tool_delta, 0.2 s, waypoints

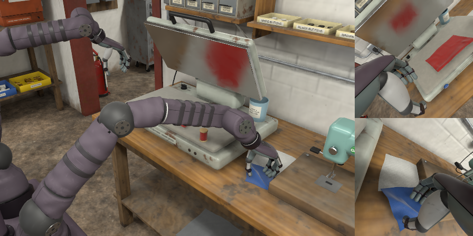R 282 710 886, -1 100 1, 96 1 27, 45, tips 15 13 139, 21 72 140, 4 74 140, -12 72 136, -28 74 121. L -256 481 1268, 1 100 0, -84 1 -55, 56, tips 15 -6 139, 21 -77 140, 4 -77 140, -13 -78 136, -27 -81 121. Camera 1498, 0 49 87, 100 0 0

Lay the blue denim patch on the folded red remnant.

R503506498499499523504t499497500i500502500m500500501r500503500l500503500 L500500500500500500501t500500500m500500500r500501500l500500500
